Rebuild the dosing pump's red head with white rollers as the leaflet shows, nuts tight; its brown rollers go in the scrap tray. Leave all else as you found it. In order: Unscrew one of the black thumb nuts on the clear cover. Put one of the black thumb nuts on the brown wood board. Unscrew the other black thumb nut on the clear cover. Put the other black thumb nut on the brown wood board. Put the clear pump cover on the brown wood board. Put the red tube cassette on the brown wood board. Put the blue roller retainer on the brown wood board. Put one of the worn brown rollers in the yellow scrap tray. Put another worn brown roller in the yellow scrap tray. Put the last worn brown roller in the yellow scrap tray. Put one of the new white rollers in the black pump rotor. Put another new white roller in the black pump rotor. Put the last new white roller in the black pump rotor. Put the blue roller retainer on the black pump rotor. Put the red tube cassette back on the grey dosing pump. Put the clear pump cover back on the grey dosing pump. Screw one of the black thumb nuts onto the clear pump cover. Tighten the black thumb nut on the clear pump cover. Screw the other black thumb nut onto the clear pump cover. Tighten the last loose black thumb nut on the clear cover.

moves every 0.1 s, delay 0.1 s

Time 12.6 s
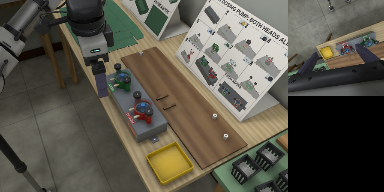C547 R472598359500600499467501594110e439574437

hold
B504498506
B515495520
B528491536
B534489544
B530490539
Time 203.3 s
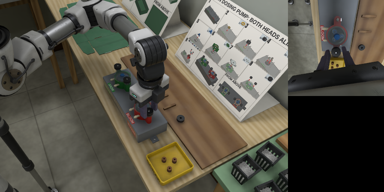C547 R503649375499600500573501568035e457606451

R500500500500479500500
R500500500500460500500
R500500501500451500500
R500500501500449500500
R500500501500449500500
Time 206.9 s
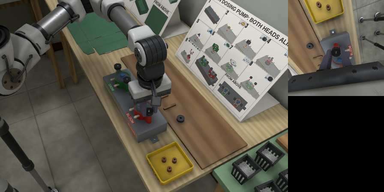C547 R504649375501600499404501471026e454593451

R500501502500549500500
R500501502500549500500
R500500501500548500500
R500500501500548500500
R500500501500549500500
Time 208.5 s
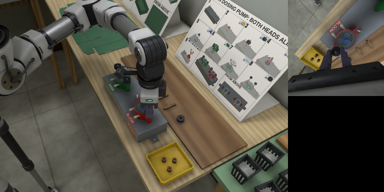C547 R503649375500600499506501600025e456605451

hold
R500500501500501500500
R500500500
R500496500
R500491499e499489500
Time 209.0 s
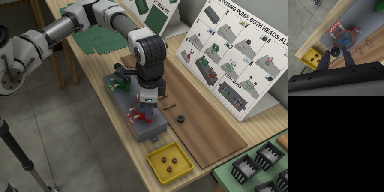C547 R503649375499600499507501600036e456605451

R503484501500496500504e499481498
R508477503500488500500
R516479505500479500500
R523489507500470500500
R526498508500465500500
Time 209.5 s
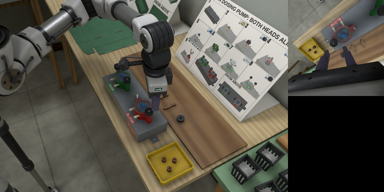C547 R508640377500600499484501599040e456597450

R526500508500463500500
R525501508500463500500
R523504508500464500500
R521507507500464500500
R519509505500463499500
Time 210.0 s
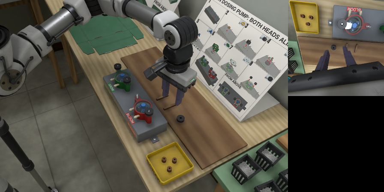C547 R522641381500600499424500565040e459593446

R515512504500463499500
R512515503500464499500
R510517503500464500500
R508519502500463500500
R506520502500463500500
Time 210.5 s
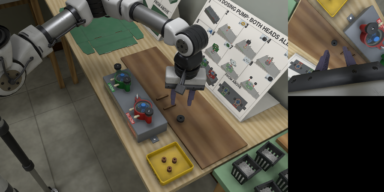C547 R529648383501600499400501501040e462593444

R504522501500464500500
R502524500500465500500
R501524500500466500500
R501521501500472499500
R500516502500479499500
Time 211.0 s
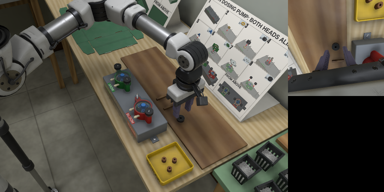C547 R531661384501600500420500440040e463596444

R500510501500487500500
R500504500
hold
hold
hold
R500505500
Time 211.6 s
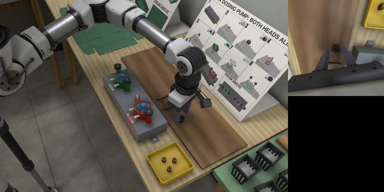C547 R531665384501600500431501428040e464597444

R500510499
R500511500
R500510501
R500506501
R500502500
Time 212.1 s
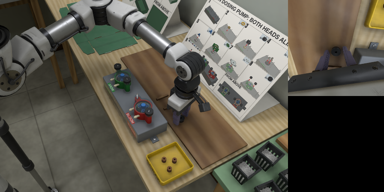C547 R531669384501600500431500428040e464599444

hold
R500500500500500500479
hold
hold
hold
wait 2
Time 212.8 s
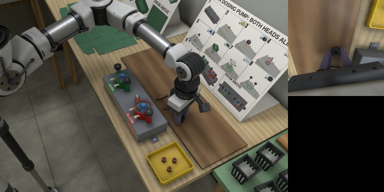C547 R531669384501600500431501428026e464600444

R500495500
R500487500500500500491e500498500
R499481500
R499481500
R500485500
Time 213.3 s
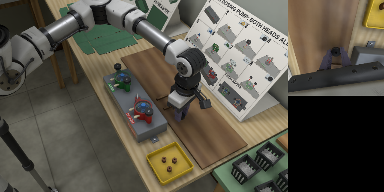C547 R531665384501600500431501428025e463598444

R500493500
hold
hold
R500487499500490500500
R500474498500478500500
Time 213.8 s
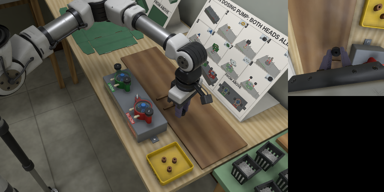C547 R531661384501600500431501428025e463596444

R494468500500470500500
R487468503500466500500
R479471506500464500500
R470477508500463500500
R461487509500462501500e470485516
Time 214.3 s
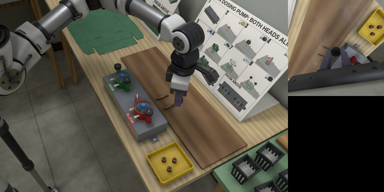C547 R525645385501600500479501402025e458585446

R456495510500462501500e468499521
R453498511500463501500e464498521
R454499511500465501500e464500520
R460502509500470501500e471508517
R470506507500477501500e477508513
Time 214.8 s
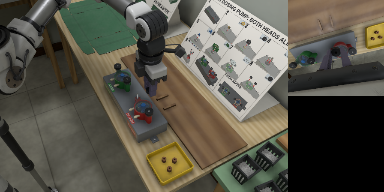C547 R502641391501600501547501412025e439581456

R484509504500488501500
R496509501500496500500
R500506499
hold
hold
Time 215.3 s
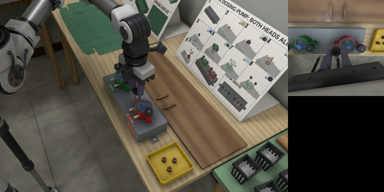C547 R494645393500600501565501424025e433584459

hold
R501503501
R501506502
R501505502
hold
hold
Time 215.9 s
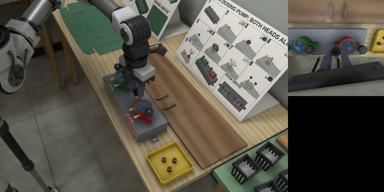C547 R494646393500600501565501424025e433585460

R499504499
R499508499500504500500
R500506499500523500500
R500502500500544500500
R500502500500553500500
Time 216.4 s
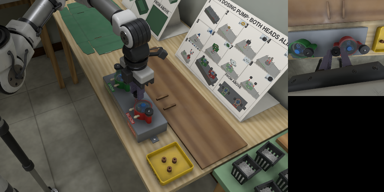C547 R494648393500600501553501415025e434586460

R500502501500555500500
R501502501500555500500
R501502501500555500500e504519502
R501502501500556500500
R501502501500556500500
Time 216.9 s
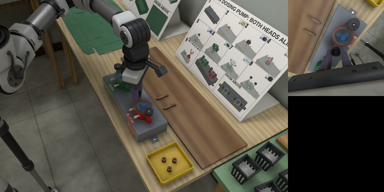C547 R494648393501600500456501410025e435595462

R501502501500555500500
R501501501500555500500
R501501501500555500500
R501501501501555500500
R501501501501555500500e502504500
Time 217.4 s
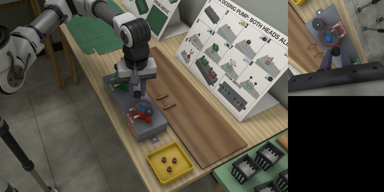C547 R495648393501600499400501492025e437602462

R501501501500556500500e499496500
R501501500500556500500
R501501500500555500500
R501501500500555500500e501498499
R501501500500555500500e499493500
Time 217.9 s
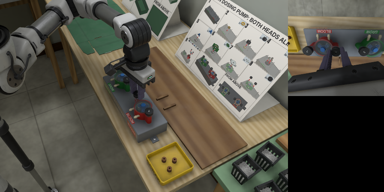C547 R494648393500600499443501582025e437604462

R501501500500555500500
R501501500500555500500
R501501500500555499500
R501502500500551499514
R501502500500532500509
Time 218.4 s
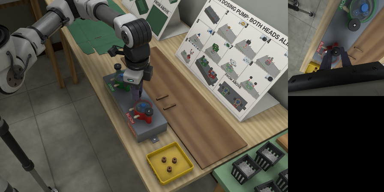C547 R494648392499600499542501591025e438605462

R501502500500511500500
hold
hold
hold
R499499500500496500500
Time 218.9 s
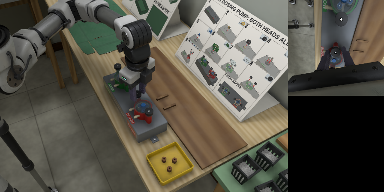C547 R494649392499600500566501575034e438607462

R500499500500477500500
R500499500500456500500
R500500501500447500500
R500500501500446500500
R500501500500445500500
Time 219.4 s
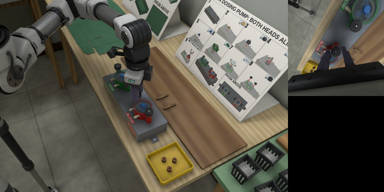C547 R494649392499600499517501599034e437604462

R500501500500445500500
R500500500500445500500
R500499500500445500500
R500500500500445500500
R500500500500445500500
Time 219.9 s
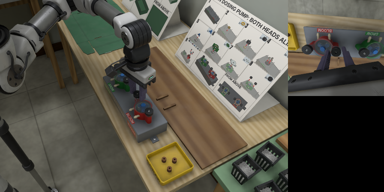C547 R495649393500600499423501564034e436596462

R499499500500445500500
R499499500500446500500
R499500500500446500500
R500500500500445499500
R500499500500445499500
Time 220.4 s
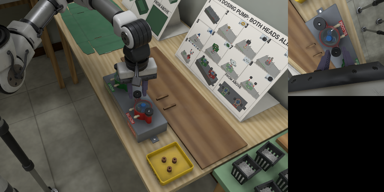C547 R495649393501600500406501467034e434588460

R500499500500445500500
R500500500499445500500e498496499
R500500500500445500500e500503501
R500500500500446500500
R500500499500446500500e501501500
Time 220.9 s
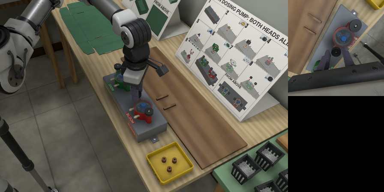C547 R494649394500600501481501402034e433583459

R500500500500445500500e500502501
R501500500500445500500e501503501
R500500500500445500500e500503501
R500501500500445500500
R500501501500445500500e500501500
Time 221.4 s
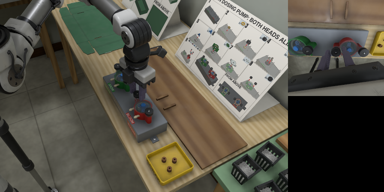C547 R494649393500600501575501433034e433583459

R500500501501445500500e500502501
R500500500500446500500
R500500500500449500485
R500500500500467500500
R500500500500487500500
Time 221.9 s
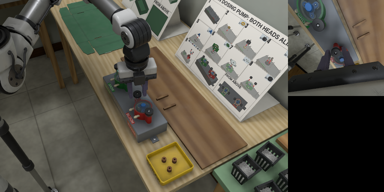C547 R494649393499600500596501528034e432578458

hold
hold
R501500501500500500500
hold
R501500501500500500490
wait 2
R501500501500523500500
R501500501500546500500e504519506
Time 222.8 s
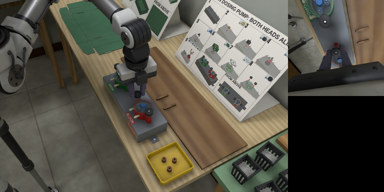C547 R494649393499600500592501539026e432577457

R501500501500555500500
R501500500500556500500
R500500501500556500500
R500500501500556500500
R500500501500555500500e503519504
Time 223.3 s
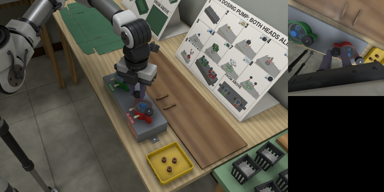C547 R494649393500600501585501447026e434587460

R501500500500555500500
R500499500500555500500
R500499500500555500500
R500499500500555500500
R500499501500555500500
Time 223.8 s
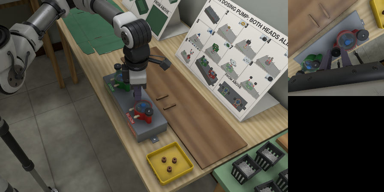C547 R494649393500600501497501400026e436595462

R500499501500555500500e503515501
R501499500500555500500
R501500500500555500500
R501500500500555500500
R500500500500555500500e499497500
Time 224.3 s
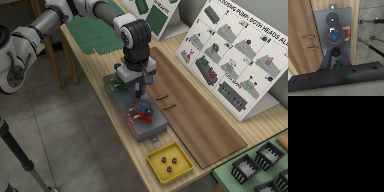C547 R495649393501600500412501452026e437603462

R500500500500555500500
R500500500500555500500
R501500500500555500500
R501500500500555500500e500497500
R501500500500555500500e498490500
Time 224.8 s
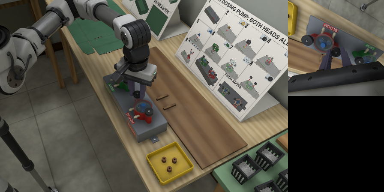C547 R494649392500600499414501551026e438605462

R500500500500555500500
R501500500500555500500
R501500500500555500500e500498500
R501500501500555500500e498491500
R501500501500555500500
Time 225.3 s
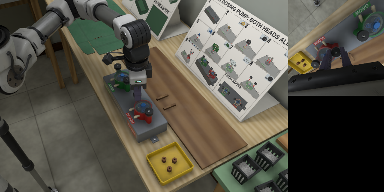C547 R494649392499600499501501600026e437604462

R501500500500551500515
R501500500500532500508
R501500500500512500500
hold
hold
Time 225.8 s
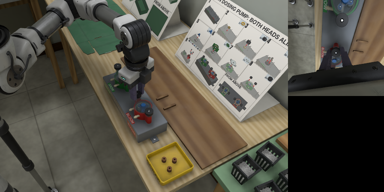C547 R494649393499600500566501575026e438605462

hold
R499500500500496500500
R499500500500477500500
R500500500500456500500
R500500499500447500500
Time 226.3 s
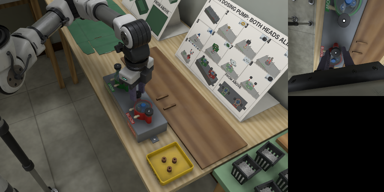C547 R494649393499600500554501584034e437604462

R500500499500445500500
R500500500500445500500
R499500500500445500500
R500499500500445500500
R500499500500445500500
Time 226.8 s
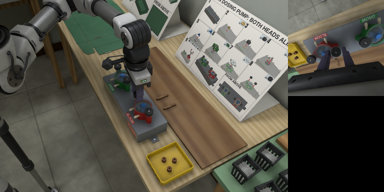C547 R494649392500600499456501590034e436597462

R500500500499445500500
R500500500499446500500
R501500500500446500500
R501500500500445500500
R500500500500445500500
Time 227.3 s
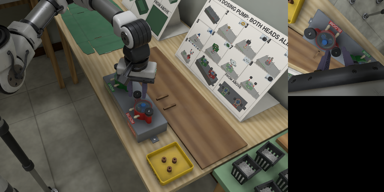C547 R495649393501600499400501508034e434589461

R500501500500445500500
R500500500500445500500e498491498
R500500500500445500500e499499500
R500500500500445500500
R500500500500446500500e499501501
